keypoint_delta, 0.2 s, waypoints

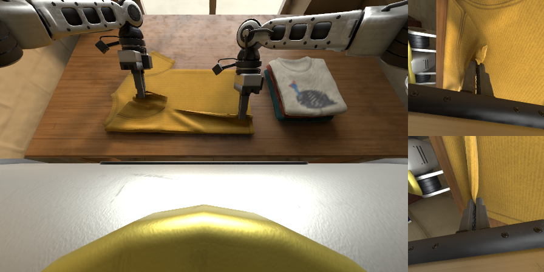R 122 397 227, 0 73 -68, 0 68 73, 3. L -210 394 307, 0 73 -68, 0 68 73, 4. Base. Head 0 69. Camera 1225, 0 93 36, 100 0 0

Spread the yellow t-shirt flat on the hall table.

R500500500500503504500496498 L500500500500503504500497497 B500500500
